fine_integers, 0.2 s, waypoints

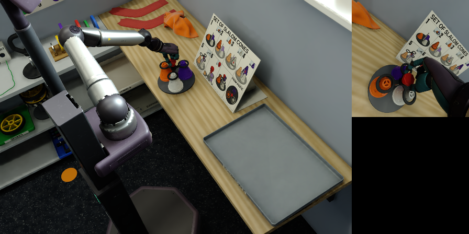R 516 305 143, 0 -1 -100, 98 -22 0, 9, tips -3 30 124, 33 63 125, 6 45 68, -10 41 61, -22 40 55. Base. Camera -191 -992 1434, 29 58 -76, 79 -60 -16
51637,30500,14337,24477,19663,-88,942,-293,2964,12427,3257,6286,12503,624,4528,6844,-1014,4112,6080,-2185,4026,5517,0,0,0

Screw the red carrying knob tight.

51646,30511,14343,24475,19662,-85,0,602,3610,12423,2757,5558,12352,625,4530,6865,-1017,4115,6120,-2155,4027,5525,-1,1,0
